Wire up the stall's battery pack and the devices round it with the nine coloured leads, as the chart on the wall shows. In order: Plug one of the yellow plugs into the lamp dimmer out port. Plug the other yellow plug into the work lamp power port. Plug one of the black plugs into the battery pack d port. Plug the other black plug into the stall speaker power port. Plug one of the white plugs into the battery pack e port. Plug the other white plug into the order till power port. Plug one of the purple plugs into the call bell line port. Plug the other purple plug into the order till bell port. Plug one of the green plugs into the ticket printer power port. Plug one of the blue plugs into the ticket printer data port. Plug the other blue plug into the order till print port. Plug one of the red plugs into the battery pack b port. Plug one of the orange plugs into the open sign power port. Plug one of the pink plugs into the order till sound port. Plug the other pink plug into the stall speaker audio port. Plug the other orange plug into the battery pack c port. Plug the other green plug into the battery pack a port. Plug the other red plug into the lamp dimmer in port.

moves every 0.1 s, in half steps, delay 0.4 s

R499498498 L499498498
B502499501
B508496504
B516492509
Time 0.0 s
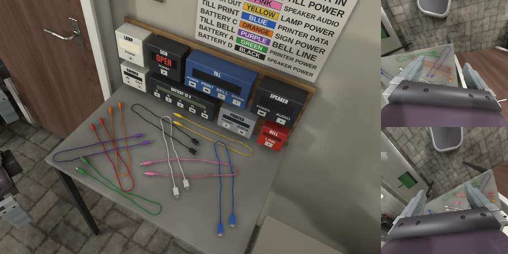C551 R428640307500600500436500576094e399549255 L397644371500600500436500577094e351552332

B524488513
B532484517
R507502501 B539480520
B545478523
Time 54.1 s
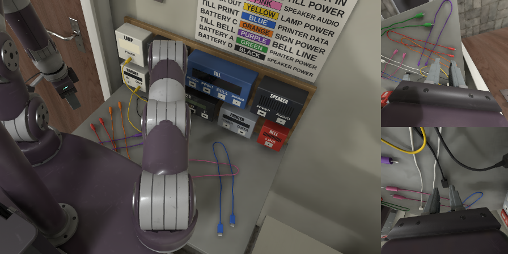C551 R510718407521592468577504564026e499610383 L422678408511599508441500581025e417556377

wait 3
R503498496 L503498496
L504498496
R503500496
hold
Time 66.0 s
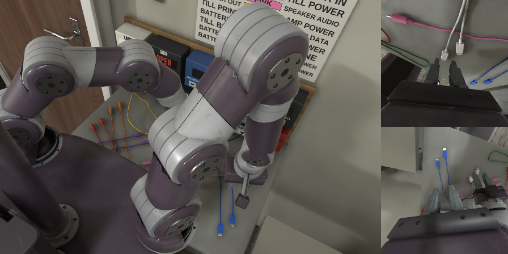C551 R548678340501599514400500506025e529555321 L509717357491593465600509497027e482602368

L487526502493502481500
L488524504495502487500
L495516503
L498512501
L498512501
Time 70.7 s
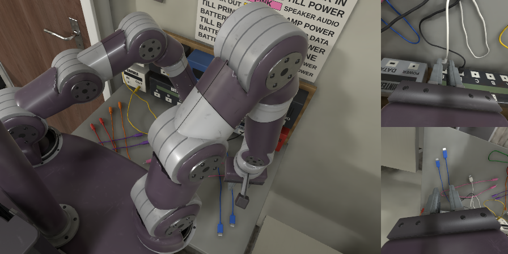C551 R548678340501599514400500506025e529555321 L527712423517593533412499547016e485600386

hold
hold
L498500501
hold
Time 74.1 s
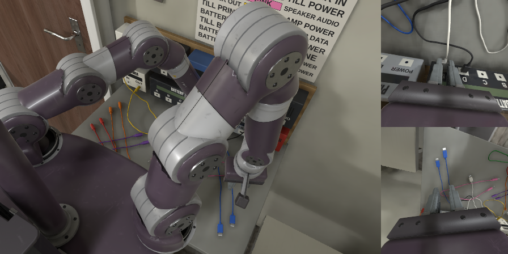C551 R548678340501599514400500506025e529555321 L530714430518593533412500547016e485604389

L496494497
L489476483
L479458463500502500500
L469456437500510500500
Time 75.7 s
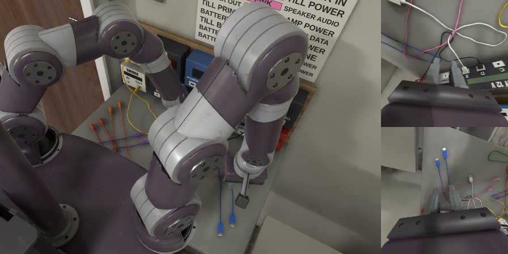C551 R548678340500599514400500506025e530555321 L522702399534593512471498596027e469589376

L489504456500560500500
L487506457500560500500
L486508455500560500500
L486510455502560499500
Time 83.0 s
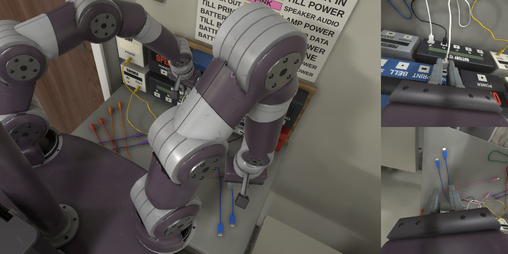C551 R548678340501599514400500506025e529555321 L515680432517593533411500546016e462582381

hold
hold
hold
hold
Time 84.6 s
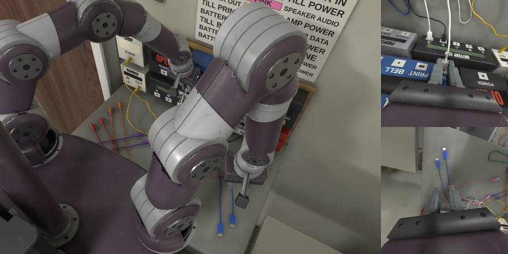C551 R548678340501599514400500506025e529555321 L515680436518592534412500547016e462583383

L507498514
L511498517
L510498515
hold
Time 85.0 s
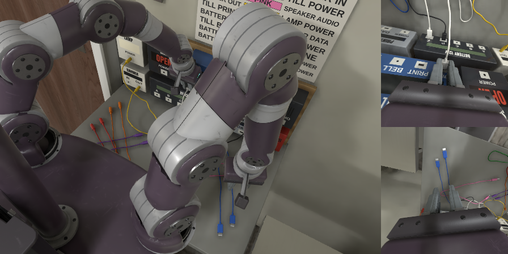C551 R547678339501599514400500506025e529555321 L516680437518593533412500547016e463584384

L504498509
L503498505
L501498502
L498498496
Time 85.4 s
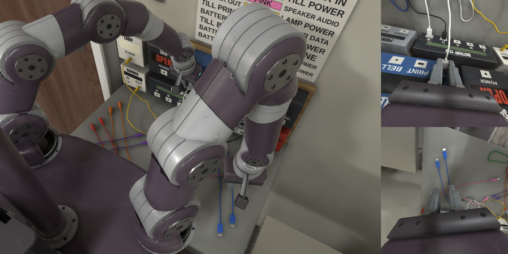C551 R547678339501599514400500506025e529555321 L516680438517593533412500547016e463585385

hold
hold
L498498496
hold
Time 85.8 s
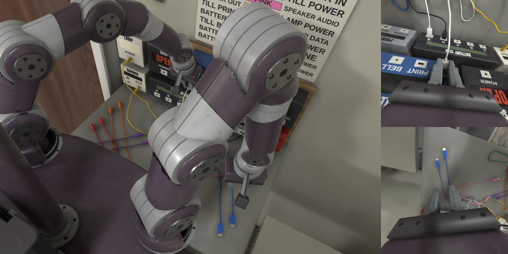C551 R548678340501599514400500506025e529555321 L516680438518592534412500547016e463584384

hold
L498498496500500500515
L498498496500500500511
hold
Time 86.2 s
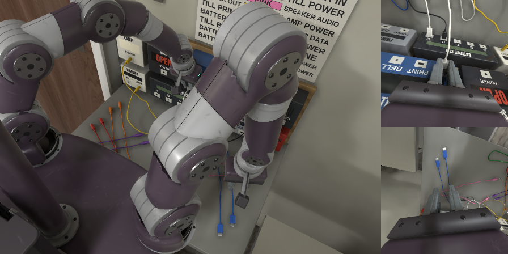C551 R548678340501599514400500506025e529555321 L516680438518592534412500547016e463584384

hold
L497498499
L492484488
L484464472
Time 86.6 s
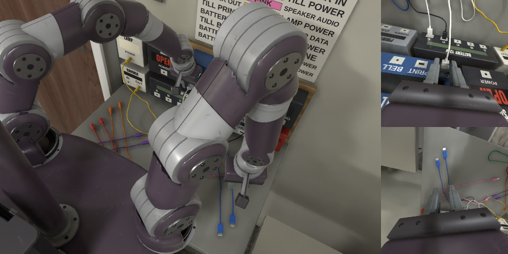C551 R548678340501599514400500506025e529555321 L516680437518592534412500547027e463584384

R482504513502506499500 L467458452
R463512532504516498500 L447466435498502501500
R445520550504524500500 L425480439496506502500
R430526562506530499503 L407496457493512504500
R423530570508534498500 L396506472492514506500
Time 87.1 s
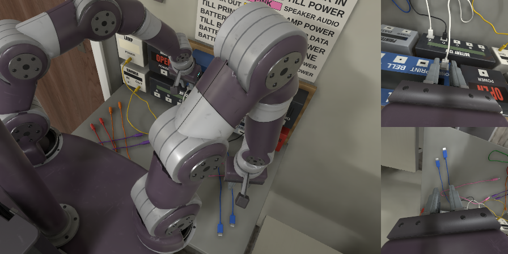C551 R547678340501599514400500507025e529555322 L514675433518592534412500547027e458578379

R419532570510536497496 L395510479492514506500
R421532569510534497500 L395508479492514506500
R421530571508534498500 L395506479490516507503
R421530571508534498500e449540537 L395508479491516509500e462472505
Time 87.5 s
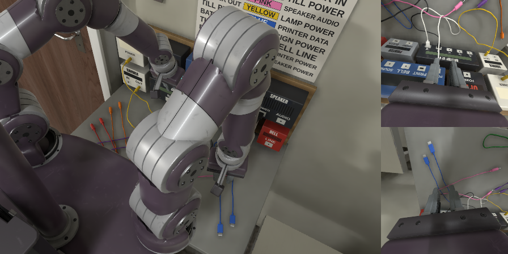C551 R535684352505599516403501526028e518562327 L497672422519593531415500553027e446569373

R421528574510536497500e448538544 L394510480493514508496e463476503
R422528573510536497500e444538548 L394510480493514508500e460484500
R421528569508534498500e441540552 L394508480493514508497e459488498
R419530570508534498500e440544555 L392508481493514508500e461490502
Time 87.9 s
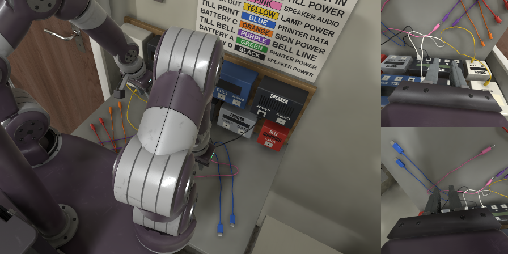C551 R518692367513597519414502550023e505572334 L475674417519596523422501562030e436563372

R421532574507534496500e438550558 L393508482493516508500e465490506
R421534574506534495500e436554559 L394506481496516509500
R421532571506534495500 L396508481496514509500
R425536565507534496500 L409506479494512510503
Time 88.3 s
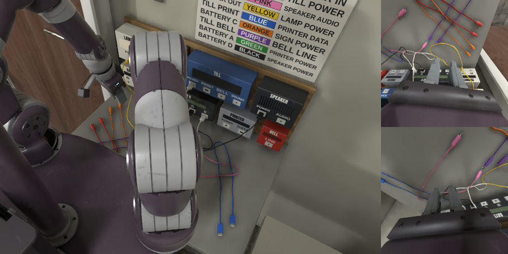C551 R501698382521596519430501572023e492581346 L452676413517597516429501570025e427560371

R431542559507530496500 L429504484496510509500
R454548541504520498500 L457502490497506508496
R479548522502510499500 L484500495
R496534506 L498500496
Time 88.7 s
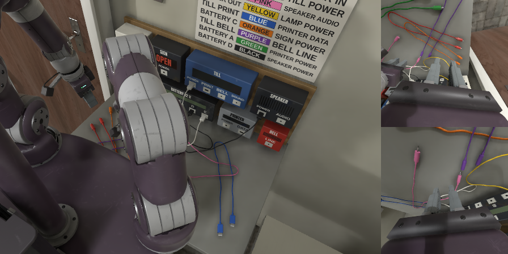C551 R484706398531594515451502587023e478594358 L430677409514598510437501578027e419560368

R501516502
R502504499 L501498497500500500500
R501500497503500501500
hold
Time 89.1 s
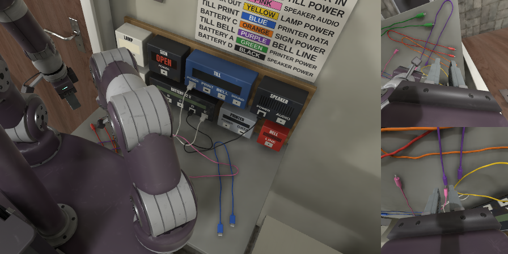C551 R476716405535593512464502593023e473606363 L422678408511599508440500580024e418560369

hold
R502498499
hold
hold
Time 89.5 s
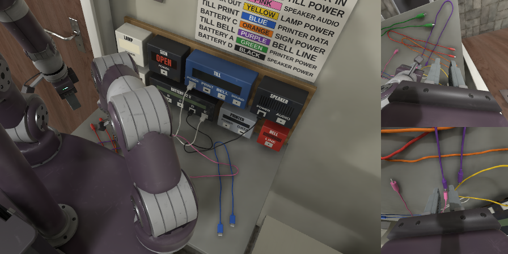C551 R476718405534593513464500593023e473606363 L422678408511599508440500580024e418560369

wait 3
R504500498 L504498496
hold
hold
R501498497
hold
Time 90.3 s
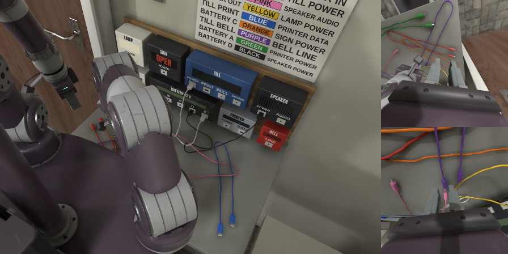C551 R476718406534593513464500593023e473606363 L423678407511599508440500580024e418560369

R502502499
R504516500500502500500
R505526502501504497500
R504524500
R501516497
R501512497
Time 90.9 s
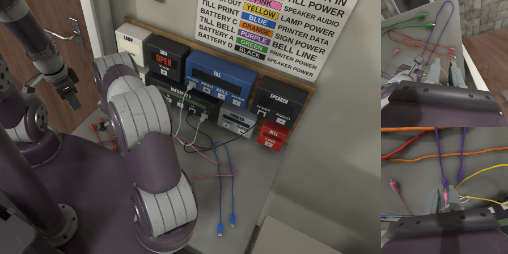C551 R476718406534593513464500593023e473608364 L423678407511599508440500580024e418560369

R501512497
R502508499
R502506499501500502477
hold
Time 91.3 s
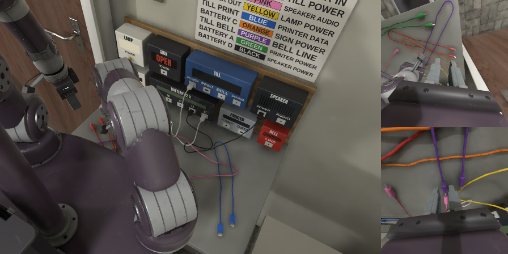C551 R477723406536593513465500594023e472612365 L423678407511599508440500580024e418560369

hold
hold
hold
hold
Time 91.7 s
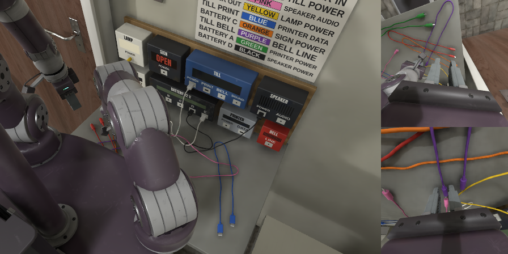C551 R477725406535593513465500594011e472613365 L423678407511599508440500580024e418560369

hold
R501472497
R506442495500498500500
R527428487500494500500
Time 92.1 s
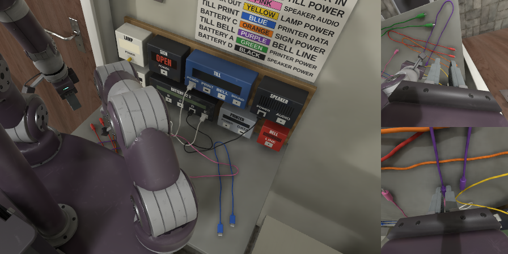C551 R477725406535593513465500594011e472613365 L423678407511599508440500580024e418560369

R553430476499490498500
R576448464499484498500 L501498497
R590468457497480499500
R597480453497480499500
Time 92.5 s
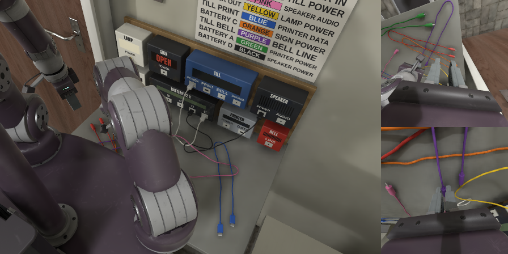C551 R478718406535593514464499593011e475604362 L423678407511599508440500580024e418560369

R599484452499478498500
R600488454500478500500
R600490454500480500500
R602492453499478498500
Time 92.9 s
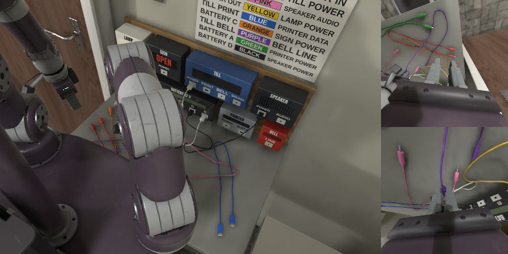C551 R495708398532593518452500588011e487592356 L423678407511599508440500580024e418560369

R604494452501478497500
R604498452499478498500e561500447
R604500452499478498500e558502455
R604504457499480498500
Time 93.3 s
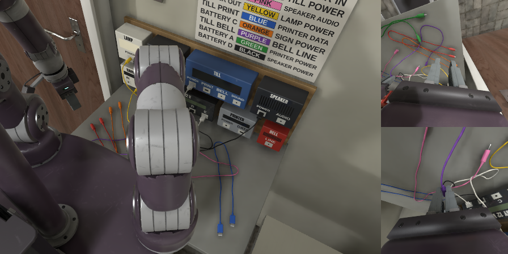C551 R517706388528593523438500579011e503589345 L423678407511599508440500580024e418560369

R605506463499480498500
R605504481499480498500
R606504501499482498500
R606504519501484497500
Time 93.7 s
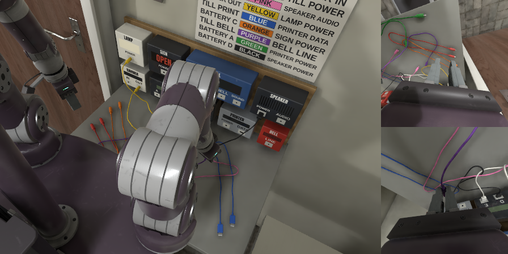C551 R539706378524593527425499567011e516590334 L423678407511599508440500580024e418560368

R606504532501486497500
R597510545501488497500
R582520557501490497500e566532547
R556522559e545536545
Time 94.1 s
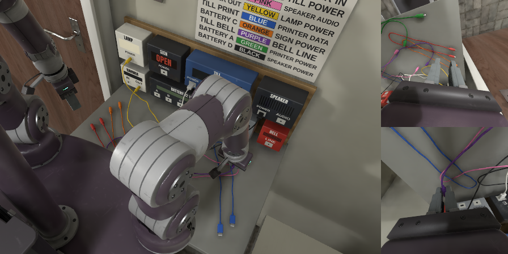C551 R561707376519593530416499555011e530594334 L423678407511599508440500580024e418560368

R531520554501498497500e526532538
R514512538e513522525
R507504519e507512514
R504498509
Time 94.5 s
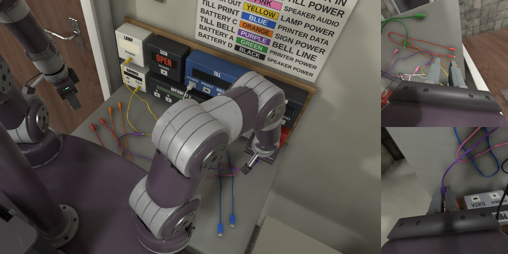C551 R581711387517593531412500548011e544600344 L423678407511599508440500580024e418560369

R504498504
hold
R501498502
hold
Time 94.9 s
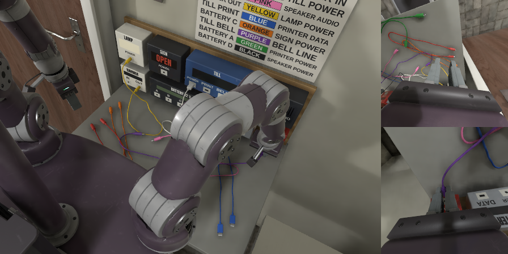C551 R584714393517593532412500547011e546602348 L423678407511599508440500580024e418560369

hold
hold
hold
hold
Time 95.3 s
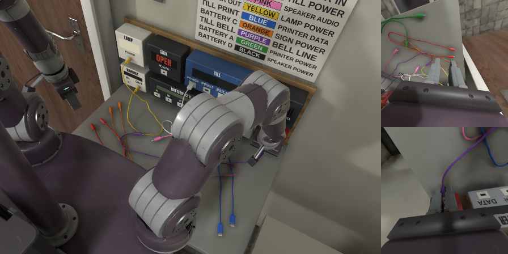C551 R584714394517593532412500547011e547603349 L423678407511599508440500580024e418560369

R497498499
hold
hold
hold
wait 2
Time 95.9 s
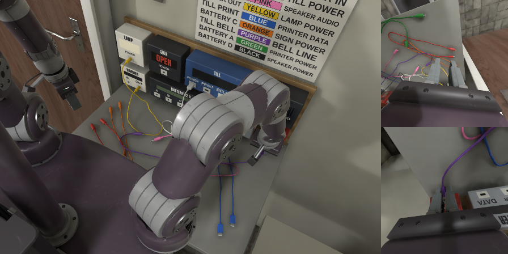C551 R584714394518593532412500547011e547603349 L423678407511599508440500580024e418560369

R502498499
R507498501
R512500501502500499500
R512500501
R510498502
R507498505
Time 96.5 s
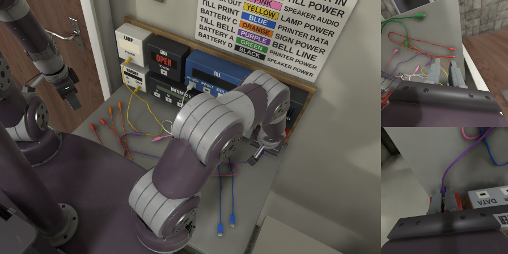C551 R585714394517593532412500547011e547603349 L423678407511599508440500580024e418560369

R506498508502500499500
R504498509
R505496511
R509498513
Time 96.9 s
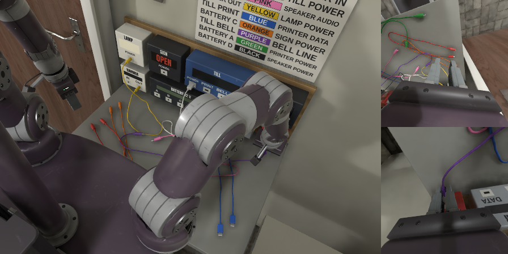C551 R587714395518593532412500547011e549604349 L423678407511599508440500580024e418560369

R508498512
R508498512
R509498513
R511498517
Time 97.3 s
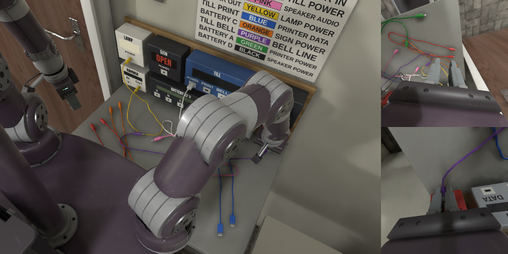C551 R588714397517593533412500547011e549604351 L423678407511599508440500580024e418560369

R511500517
R509498513
hold
R507498510
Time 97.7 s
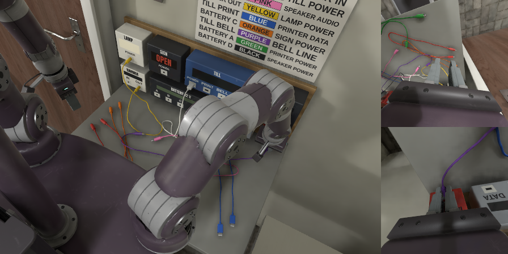C551 R589714399517593532412500547011e551604352 L423678407511599508440500580024e418560369

R504498504
R501498502
R499498498
hold
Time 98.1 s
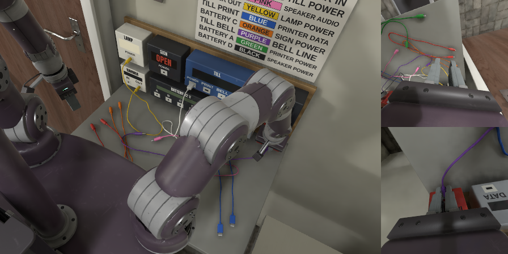C551 R589714399517593532412500547011e551604352 L423678407511599508440500580024e418560369

hold
hold
hold
hold
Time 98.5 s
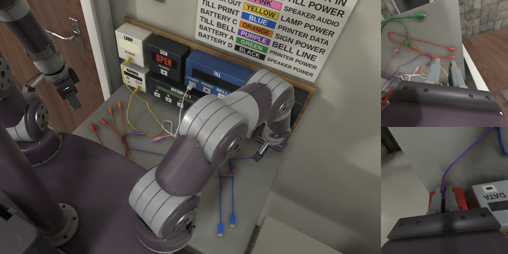C551 R589714399518593533412500547011e550604351 L423678407511599508440500580024e418560369

hold
hold
hold
hold
